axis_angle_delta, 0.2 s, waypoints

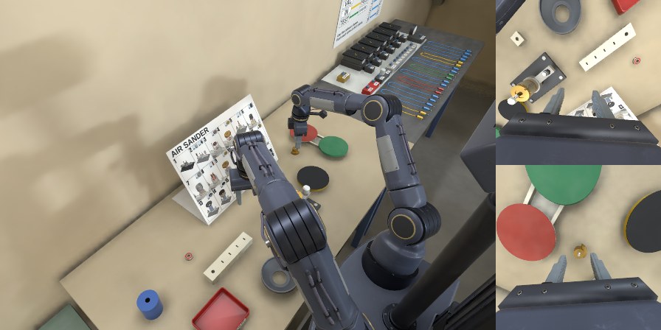R 579 -404 62, 0 0 -100, -65 76 0, 46. L 478 32 186, 0 -1 -100, 68 74 0, 53. Base. Camera 89 508 969, 44 -54 -72, -77 -63 -1

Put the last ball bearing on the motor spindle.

right position: 0.0 0.0 0.0
left position: 2.3 4.8 0.1; rotation: 0.01 0.02 1.00 3.5
